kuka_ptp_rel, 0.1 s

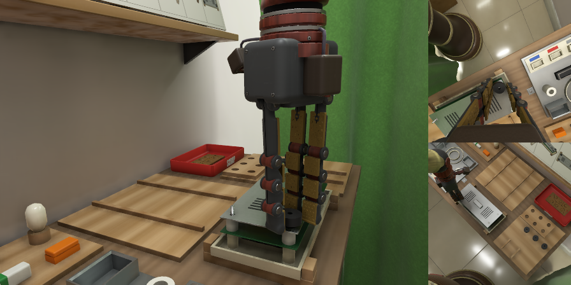R joints 6 17 37 92 0 35 -123, 570 -51 905, -1 0 -100, 89 46 -1, 33. Torso joints 255. Camera 705 248 1056, -16 -96 -22, -98 18 -3

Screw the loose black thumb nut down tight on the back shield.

PTP_REL {A1 -0.04, A2 0.11, A3 -0.05, A4 -0.10, A5 -0.09, A6 0.15, A7 -6.70}
